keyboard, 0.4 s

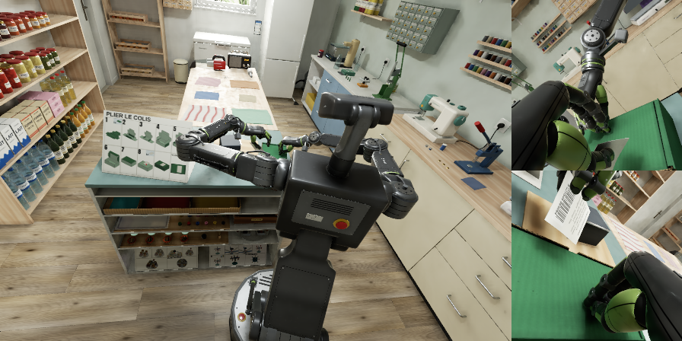R 241 757 1106, -28 95 14, -85 -31 43, 0, tips 13 49 121, 21 49 125, 2 49 125, -12 51 122, -28 87 110. L 125 675 1040, 46 88 9, -87 47 -17, 32, tips 15 -23 124, 23 -70 125, 6 -70 125, -10 -41 66, -21 -39 60. Base. Camera 1701, 8 63 77, 99 -12 0

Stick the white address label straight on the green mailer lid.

L> x1 thumb 0 -1 0
